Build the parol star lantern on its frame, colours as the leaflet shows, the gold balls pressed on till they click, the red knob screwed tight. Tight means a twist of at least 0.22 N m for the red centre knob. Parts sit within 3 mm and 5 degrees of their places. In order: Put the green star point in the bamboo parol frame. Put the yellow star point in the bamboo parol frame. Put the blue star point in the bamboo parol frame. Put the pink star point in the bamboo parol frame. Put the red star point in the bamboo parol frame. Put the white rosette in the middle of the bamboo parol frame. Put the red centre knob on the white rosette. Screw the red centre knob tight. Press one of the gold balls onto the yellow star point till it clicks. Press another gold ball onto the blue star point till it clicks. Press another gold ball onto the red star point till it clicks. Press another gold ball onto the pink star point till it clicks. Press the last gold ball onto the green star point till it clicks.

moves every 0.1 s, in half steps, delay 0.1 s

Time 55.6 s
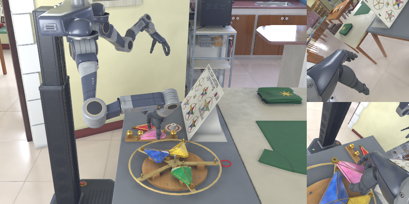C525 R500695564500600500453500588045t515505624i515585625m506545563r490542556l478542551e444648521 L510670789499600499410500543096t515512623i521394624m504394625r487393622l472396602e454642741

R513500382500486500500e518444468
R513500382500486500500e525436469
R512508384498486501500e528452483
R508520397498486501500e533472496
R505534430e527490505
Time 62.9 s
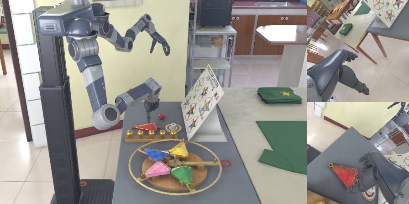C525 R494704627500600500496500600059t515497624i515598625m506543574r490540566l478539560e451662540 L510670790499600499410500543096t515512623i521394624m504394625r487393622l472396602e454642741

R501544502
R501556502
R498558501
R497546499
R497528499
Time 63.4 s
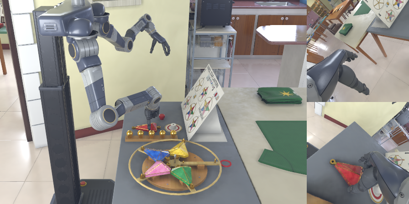C525 R494717627500600500496500600059t515497624i515598625m506543574r490540566l478539560e448664542 L510670790499600499410500543096t515512623i521394624m504394625r487393622l472396602e454642741

R497516499
R497508497t500504500i500496500
R499504496t500505500i500495500
R499502498t500505500i500495500
Rt500504500i500497500
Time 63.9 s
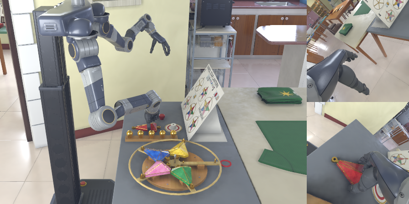C525 R494721627500600500496500600052t515501624i515593625m506543574r490540566l478539560e447665543 L510670790499600499410500543096t515512623i521394624m504394625r487393622l472396602e454642741

Rt500508501i500492501m500500498r500500497l501501498
Rt500503500i500497500m500500501r500499500l501500500
Rt500503500i500498500m500500501r500500501
Rt500506500i500494500m500500498r500500499l500500499
Rt500508500i500492500r500500497l500500497
Rt500509500i500491500m500500497r500500497
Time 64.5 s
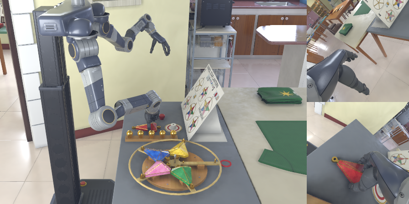C525 R494721627500600500496500600045t515506625i515588626m506543573r490540565l479539559e447665543 L510670790499600499410500543096t515512623i521394624m504394625r487393622l472396602e454642741

Rt500509500m500500497r500500497l501501497
Rm500500497r500500497
Ri501491500m500500497l501501498
Rm500500497r500500497l500500498
hold
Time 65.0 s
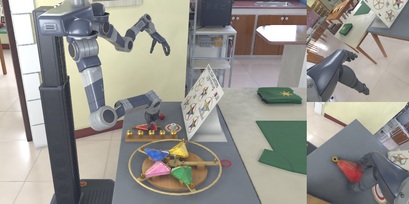C525 R494721627500600500496500600043t515507625i515587626m506543568r490540560l479540554e447665543 L510670790499600499410500543096t515512623i521394624m504394625r487393622l472396602e454642741

R497496499m500500497r500501497l500500498
R499480498
R500460500
R498436501t501509500m500501498r500501499l500501499
R497422499
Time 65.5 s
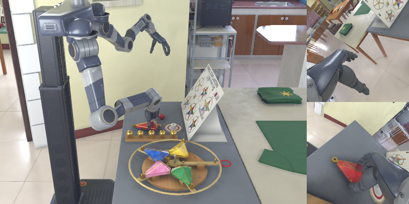C525 R494716627500600500496500600043t515507625i515587626m506543564r490541557l479540552e448664543 L510670790499600499410500543096t515512623i521394624m504394625r487393622l472396602e454642741

R499434498
R499456498m500501500r499501499l500501499e521486492
R497478499
R497492499
R497498499501500502500
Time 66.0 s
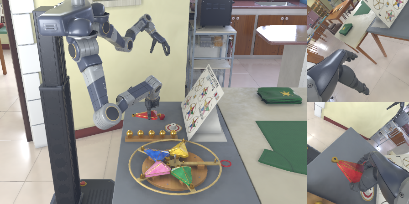C525 R494702628500600500496500600044t515507625i515587626m506545563r490542556l478542551e452661540 L510670790499600499410500543096t515512623i521394624m504394625r487393622l472396602e454642741

hold
hold
R510488488500510500500
R526474477500524500500
R542468465502540499500
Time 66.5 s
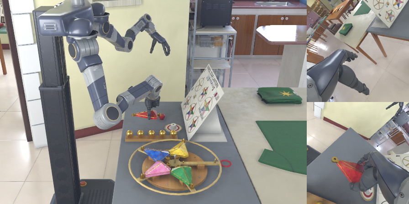C525 R495701627499600500499500600044t515507625i515587626m506545563r490542556l478542550e452661540 L510670790499600499410500543096t515512623i521394624m504394625r487393622l472396602e454642741

R551470455501552497500
R559478448499560498500
R562486444500566500500
R561492441500568500500
R560496439500568500500
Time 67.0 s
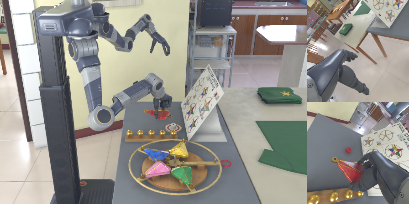C525 R510695615500600500547500588044t515507625i515587626m506545563r490542556l478542550e445663539 L510670789499600499410500543096t515512623i521394624m504394625r487393622l472396602e454642741

R557498436499568498500e486512514
R554498433497568499500e491510516
R551500431498566501500e495512521
R548504430500566500500e500512523
R543504428499568498500e503510520
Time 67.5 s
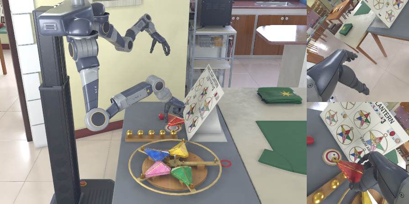C525 R526694597499600500591500542044t515507625i515587626m506545563r490542556l478542550e441667544 L510670790499600499410500543096t515512623i521394624m504394625r487393622l472396602e454641741

R539500428497568499500e513506517
R536500426497568499500e521500511
R532498428500568500500
R528498427500568500500
R525500426498568501500
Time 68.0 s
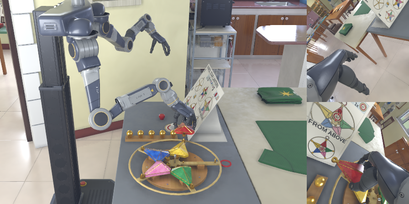C525 R537694578500600500598500479044t515507625i515587626m506545563r490542556l478542550e444668548 L510670790499600499410500543096t515512623i521394624m504394625r487393622l472396602e454642741

R524500427497566499500
R520500428499566498500e544482498
R512498431500568500500e546480497
R509498433498568501500e546480502
R506500436498568501500e547478506
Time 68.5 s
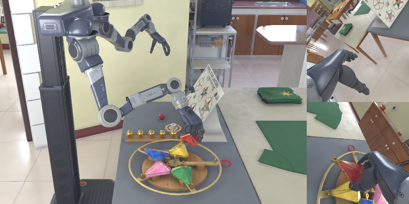C525 R543695558500600500565500424044t515507625i515587626m506545563r490542556l478542550e455665549 L510670790499600499410500543096t515512623i521394624m504394625r487393622l472396602e454642741

R504502438500566500500e545476506
R503510441500564500500e543476507
R503518445500558500500
R503532463500538500500
R502544478500518500500
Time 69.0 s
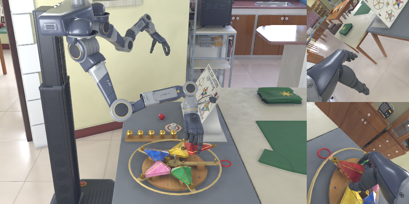C525 R544697542499600500510500400044t515507625i515587626m506545563r490542556l478542550e466659550 L510670790499600499410500543096t515512623i521394624m504394625r487393622l472396602e454642741

R500536489497508499500
R499522496
R497510499
R497506499
hold
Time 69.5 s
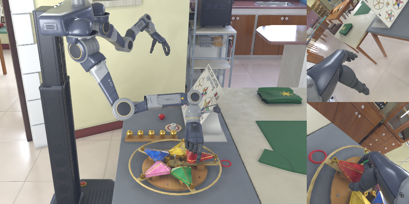C525 R545705539500600499501499400044t515507625i515587626m506545563r490542556l478542550e467659552 L510670790499600499410500543096t515512623i521394624m504394625r487393622l472396602e454642741

hold
hold
R500500500
R500502500501500502500
R500506500
R497510499
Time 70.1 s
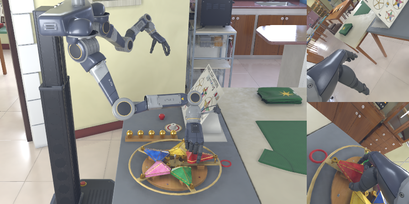C525 R545706539499600499501499400044t515507625i515587626m506545563r490542556l478542550e468659552 L510670790499600499410500543096t515512623i521394624m504394625r487393622l472396602e454642741

R497512499
R499510498
R499506498
hold
hold
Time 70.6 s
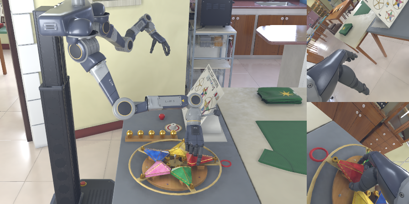C525 R545708539499600499501499400044t515507625i515587626m506545563r490542556l478542550e468659553 L510670790499600499410500543096t515512623i521394624m504394625r487393622l472396602e454642741

hold
R497502497500498500500
R497506497
R497508497
R497510499
R497512499
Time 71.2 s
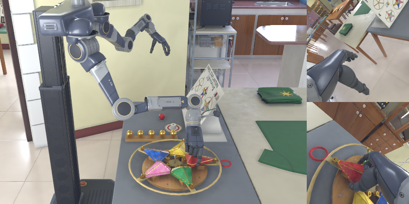C525 R545710539499600499502499400044t515507625i515587626m506545563r490542556l478542550e467659553 L510670790499600499410500543096t515512623i521394624m504394625r487393622l472396602e454642741

R497510499t501507500i500493500r500501500
R499504498t500502500i500498500
Rt500499500i500501500r500499500
Rt500498500i500502500r500499500
R497498499t500497500i500503500
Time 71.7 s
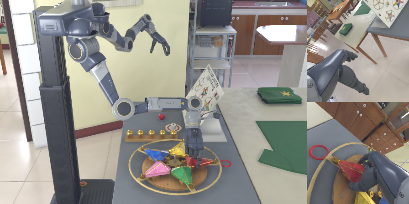C525 R545712539499600499502499400045t516506625i515588626m506545563r490542556l478542550e467660554 L510670790499600499410500543096t515512623i521394624m504394625r487393622l472396602e454642741

Rt500496500i500504500
Rt500492500i500508500m500499505r500499502l501498502
Rm500500506r500499506l501498505
Rm500500506r500499505l500499504
R497486499m500500506l500499505
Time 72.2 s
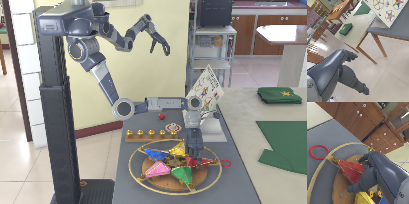C525 R545712539499600499502499400059t516497625i515597626m506544568r490541560l479540554e467660554 L510670790499600499410500543096t515512623i521394624m504394625r487393622l472396602e454642741

R494464502m500499505r500501504l500499504
R491442521500490500500t500491498i500508498l501499504
R483430551500476500500r500500502e488506492
R476440582500462500500m500500501r500500502e480512497
R473464602500450500500r500499501e472520506
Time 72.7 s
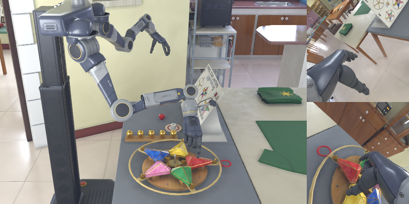C525 R543699547500600499514499401070t516489623i515604624m506544574r490541565l479539559e465660552 L510670789499600499410500543096t515512623i521394624m504394625r487393622l472396602e454642741

R475486614502442499500i500501500r500499501e473522513
R476496618503436501500e475520514
R475498619501436502500e479516512
R475500619500436500500e483512513
R472500618502436499500e485510512
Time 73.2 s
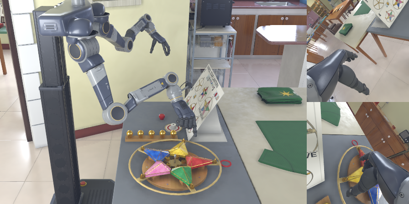C525 R536696579500600499565499424072t516488623i515606624m506544574r490540566l479539559e458666555 L510670790499600499410500543096t515512623i521394624m504394625r487393622l472396602e454642741

R469500615502436499500e490508508
R469500615502436499500e498504507
R471502616503436501500e510498509
R473508615503440501500e518496513
R477518607502446499500e520494514
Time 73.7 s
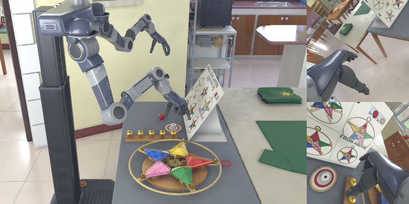C525 R529696612500600499597500475072t516488623i515606624m506544574r490540566l479539559e457667558 L510670790499600499410500543096t515512623i521394624m504394625r487393622l472396602e454642741

R481526584502460499500
R487530550503476501500
R493524522503490501500
R498510505
hold
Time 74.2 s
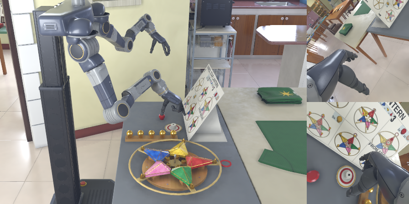C525 R526703628499600500600501502072t516488623i515606624m506544574r490540566l479539559e460667561 L510670790499600499410500543096t515512623i521394624m504394625r487393622l472396602e454642741

hold
hold
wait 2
Ri503500500m499501511
Ri506500500m498512532
Ri507500500m499541546
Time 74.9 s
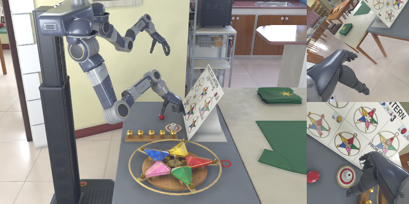C525 R526703628500600500600500501072t516488623i517605624m506544582r490540566l479539559e459667561 L510670790499600499410500543096t515512623i521394624m504394625r487393622l472396602e454642741

Ri505501500m501554537
Rm502543517
Rm502526502
hold
Rm500506499
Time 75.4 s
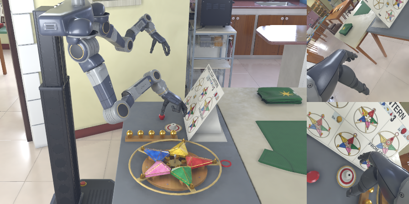C525 R526703628500600500600500501096t516488623i523606624m507603626r490540566l479539559e459667561 L510670790499600499410500543096t515512623i521394624m504394625r487393622l472396602e454642741

hold
hold
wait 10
R499520496t499506502i500495502m500498500
R500542494t499517502i500484502m500489500
R500556496t500517501m500488500
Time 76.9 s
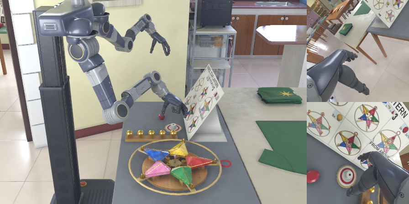C525 R526706628499600500600501501096t515491624i523603625m506605625r490540566l479539559e459667561 L510670790499600499410500543096t515512623i521394624m504394625r487393622l472396602e454642741

R502558499i501490499m500488500e490506502
R499546498t500509499i501492499m500488500e494502500
R499530496499500498500t500507500i500490500m500488500
R499518496t500506500i500495500m500494500
R499510498t500507500i500492500m500493500
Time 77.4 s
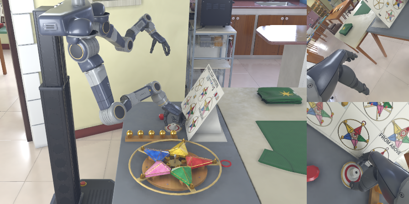C525 R526718628500600500600500501057t515511624i524582626m506584625r490540566l479539559e455669561 L510670790499600499410500543096t515512623i521394624m504394625r487393622l472396602e454641741

Rt500511500i500488500m500488500
R497502497t500510500i500488500m500488500
Rt500510500i500487500m500488500
Rt500509500i500494500m500489500
Rt500508500i500494500m500495500
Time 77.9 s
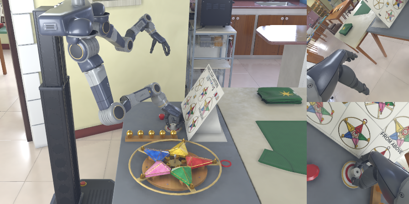C525 R526719627500600500600500501028t515525624i524566626m506568626r490540566l479539559e455669561 L510670790499600499410500543096t515512623i521394624m504394625r487393622l472396602e454642741

Rt500503500m500496500
Rt500506498i499495498m500496498
R499496498t502521493i498488496m499488495r500501498l500501498
R499482498t504532486i497483493m499484492r500500497l501500497
R499462498t503529488i498485495m499487494r500500497l501500497
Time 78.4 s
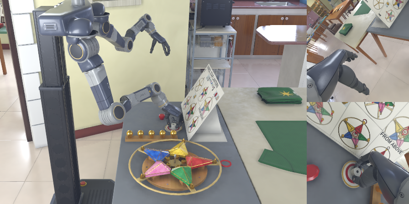C525 R526719627500600500600500501018t515529624i524563625m506562625r490541565l479539558e455669561 L510670790499600499410500543096t515512623i521394624m504394625r487393622l472396602e454642741

R499442498t502525490m500489495r500500497l501500497
R499432498t501517494i499488496m500492497r500500497e525488493
R499442498t501515496i498489497m500493498r500500497l500500498
R497462499t501514496i498490497m500494498r500500497l500500498
R497480499t501513497i498491498l500500498
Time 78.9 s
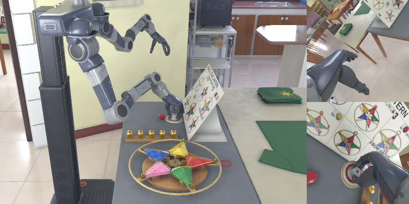C525 R527704627500600500600500501018t515529624i524563625m506562625r490540560l479539554e459667560 L510670790499600499410500543096t515512623i521394624m504394625r487393622l472396602e454642741

Rt501513497i499493498m500495498r500501498l500501498
Rt501512497m500496499
Rt501510497i499494498m500497499r500501498l500501499
R498496494t501509498r499501499l500501499
R497482482500502500500i499495499m500497499
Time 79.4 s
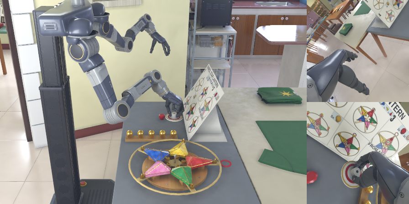C525 R527703627500600500600500501019t515529624i524563625m506562625r490541557l479540552e460667560 L510670790499600499410500543096t515512623i521394624m504394625r487393622l472396602e454642741

R498464460500504500500r499501499l500501499
R496450429502510499500i499494498r500502499e478500470
R492446400503516501500e464504462
R489458382501518502500e446510465
R490474373500520500500t500511497m500496498e434512472
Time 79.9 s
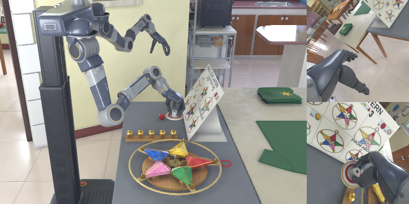C525 R526692610500600501600500492019t515528624i524563625m506562625r490543556l478542551e454668555 L510670790499600499410500543096t515512623i521394624m504394625r487393622l472396602e454642741

R491486369500522500500t501513496i499493498m500495498e430512479
R491494369500522500500t501514496i498492498e434512489
R491500371500522500500t501514496m500494498e440508493
R491504371500524500500t501515496i498491498e449504496
R491502371500524500500t501514496i499491497e457502495
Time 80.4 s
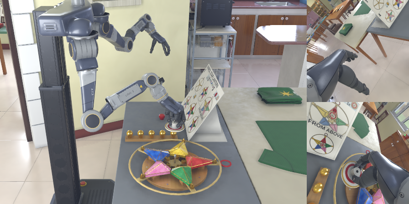C525 R524689575501600502596500472019t515529624i523563626m507562625r490543556l478542551e435671550 L510670790499600499410500543096t515512623i521394624m504394625r487393622l472396602e454642741

R490502371500522500500e469498491
R492502372500522500500t501512497m499495498e477494483
R494506378502522499500i499493498e484490480
R496522412500514500500
R497538452500506500500
